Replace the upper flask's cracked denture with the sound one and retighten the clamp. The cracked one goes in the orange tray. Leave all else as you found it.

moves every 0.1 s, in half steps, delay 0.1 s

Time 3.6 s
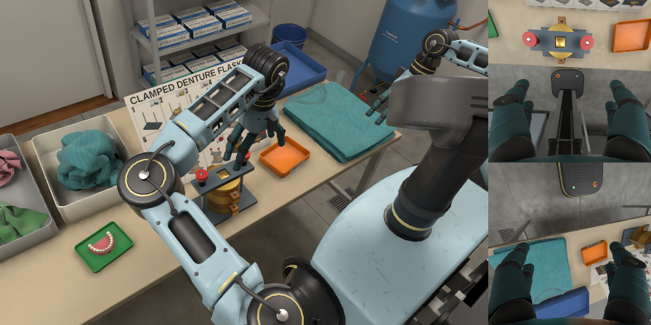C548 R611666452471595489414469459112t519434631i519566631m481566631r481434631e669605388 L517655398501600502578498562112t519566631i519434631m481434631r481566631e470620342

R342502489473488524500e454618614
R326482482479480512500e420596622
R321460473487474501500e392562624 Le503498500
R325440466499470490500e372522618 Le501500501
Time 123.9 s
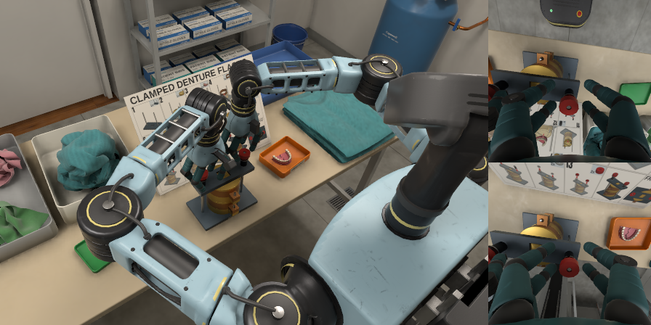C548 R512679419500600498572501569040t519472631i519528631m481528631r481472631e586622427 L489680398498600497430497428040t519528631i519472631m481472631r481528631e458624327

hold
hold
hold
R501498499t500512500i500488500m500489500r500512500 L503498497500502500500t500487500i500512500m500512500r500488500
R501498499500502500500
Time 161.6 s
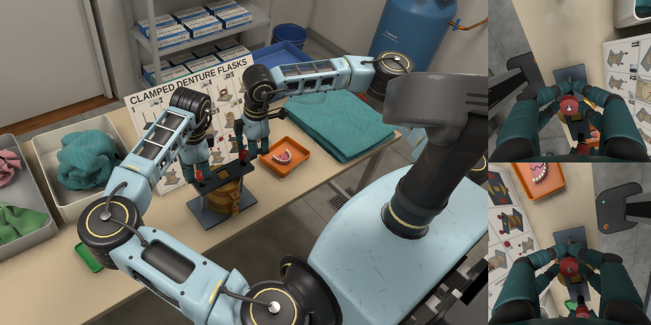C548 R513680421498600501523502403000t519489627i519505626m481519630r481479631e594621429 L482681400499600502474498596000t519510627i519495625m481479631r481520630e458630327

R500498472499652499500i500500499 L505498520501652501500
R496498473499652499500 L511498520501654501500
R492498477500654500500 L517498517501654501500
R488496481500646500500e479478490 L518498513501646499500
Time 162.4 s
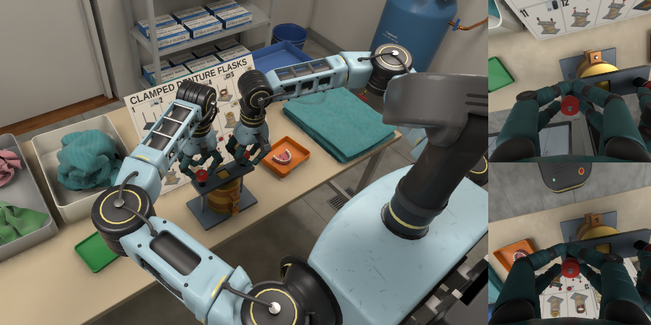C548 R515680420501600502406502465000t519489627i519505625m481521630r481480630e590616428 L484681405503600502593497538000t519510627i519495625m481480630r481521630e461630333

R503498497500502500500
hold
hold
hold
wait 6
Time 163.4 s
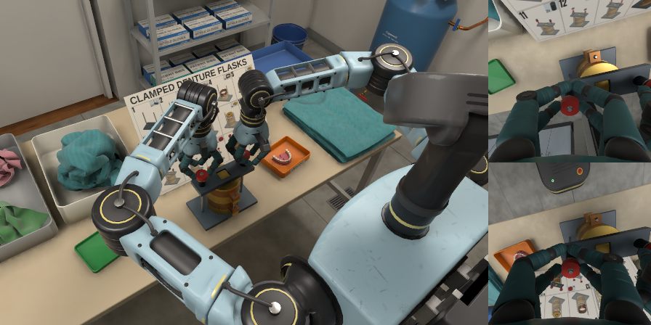C548 R515680420501600501406501466000t519489627i519505625m481522631r481481630e591616428 L484681405502600502593498537000t519510627i519495625m481480630r481521630e461630333

hold
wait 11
Rt500499501i500501501m500484494r500515494 Lt500501500i500499500m500515494r500484494
Rt500493503i500509504m500492498r500507498 L503498497499502499500t500507502i500491503m500507498r500492498
R501498496499502499500t500485504i500521506m500503500r500494500 Lt500516503i500480505m500495500r500504500
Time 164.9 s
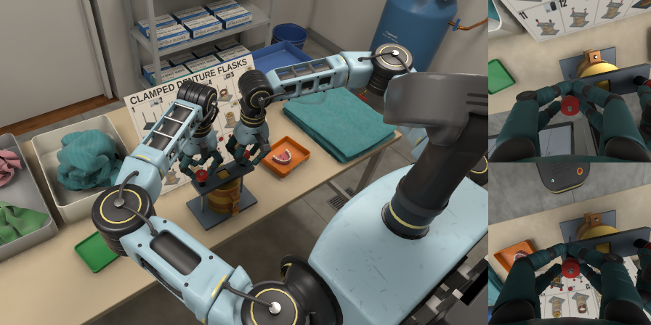C548 R515680420501600501406501466001t519488627i519505625m481522631r481481630e591616428 L484681405502600502593498537000t519511627i519495626m481480630r481521630e461630333

R500494497t500482503i500524505m500509501r500489501 L503496497t500519503i500476505m500489501r500510501
R499478499500500500500i500519503m500509501r500488501 L501478496m500489501r500511501
R500460500501500501500m500508500 L502456493501500501500
R516442502m500503500r500496500 L495436480m500497500r500503500
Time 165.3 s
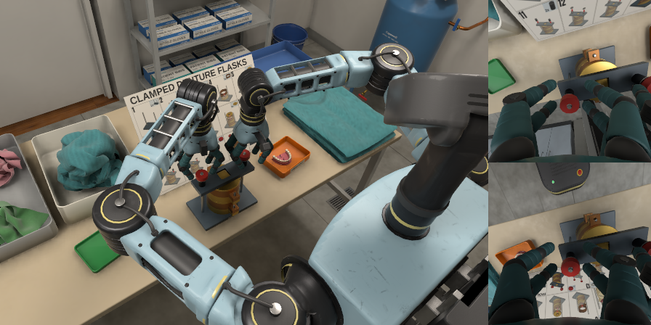C548 R515678420501600501406502467042t519470631i519528631m481529631r481471631e590616427 L484679405503600501593497536042t519530631i519472631m481471631r481529631e461630333

R537430503r500499500 L486428463
R562426504 L475428440
R579428504 L467436423i500499500
R581442505 L469446422
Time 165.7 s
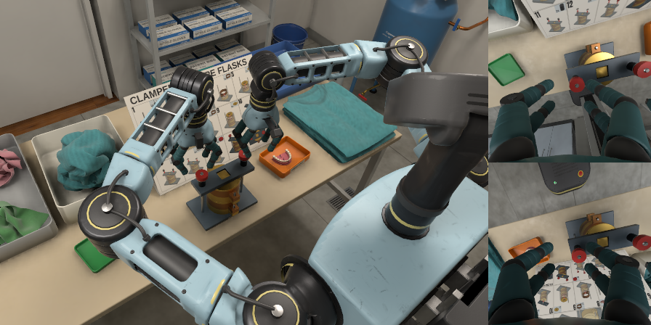C548 R521666421500600501406501467046t519469631i519531631m481531631r481468631e596611428 L481668398502600502593497536045t519531631i519470631m481469631r481531631e459625328

R571454507 L474456430
R554470506 L481468449
R535480505 L486480466
R521490502 L493490482
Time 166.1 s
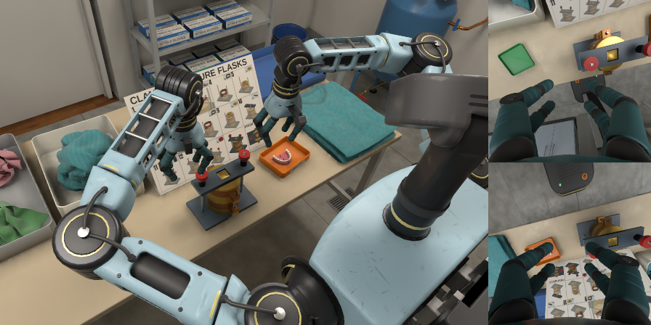C548 R532659422500600502406501467046t519469631i519531631m481531631r481468631e608609429 L477661388502600502593497536046t519531631i519469631m481469631r481531631e453623318

hold
hold
hold
hold
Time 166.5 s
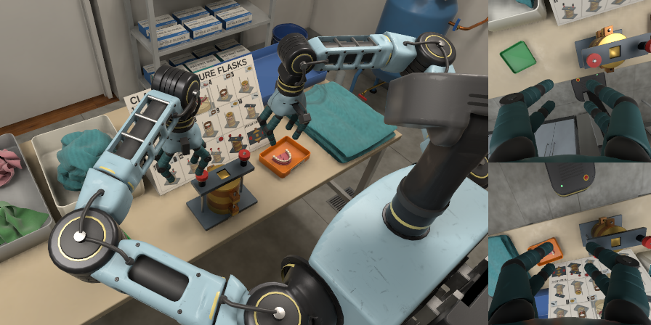C548 R534658423501600501406501467046t519469631i519531631m481531631r481468631e610609429 L476660386502600502593497536046t519531631i519469631m481469631r481531631e453622317

hold
hold
hold
hold
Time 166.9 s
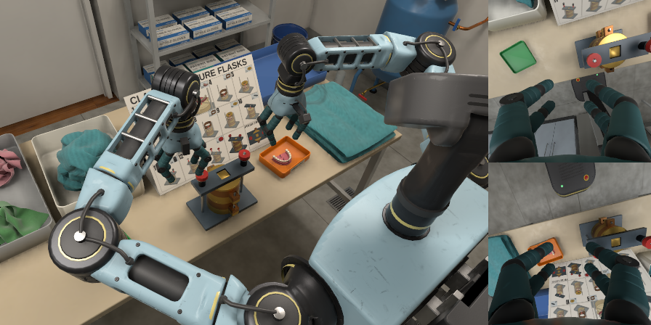C548 R534658423501600501406501467046t519469631i519531631m481531631r481468631e610609429 L476660386502600502593497536046t519531631i519469631m481469631r481531631e453622317

hold
hold
hold
hold
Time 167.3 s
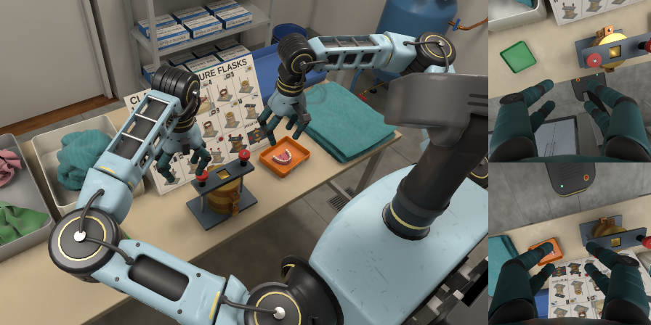C548 R534658423501600501406501467046t519469631i519531631m481531631r481468631e610609429 L476660386502600502593498536046t519531631i519469631m481469631r481531631e453622317

done
